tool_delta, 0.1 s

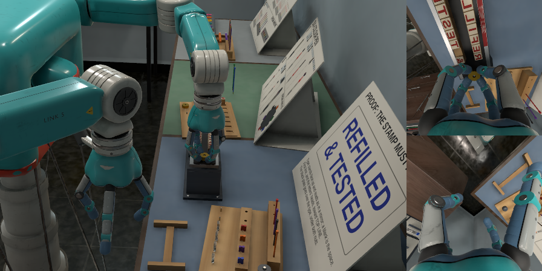R -119 498 618, 0 100 0, 100 0 0, 57, tips 0 -35 123, 96 0 109, 0 35 123, -95 0 110. L 29 574 932, 0 100 0, 85 0 52, 17, tips 0 15 122, 15 0 123, 0 -15 123, -15 0 123. Base. Camera 678, 2 49 87, 100 -5 0

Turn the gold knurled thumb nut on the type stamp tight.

R500500500500500500501t500500500i500500500m500500500r498500498 L501500500500500559485t500491496i487500494m500514493r514500493 B500500500
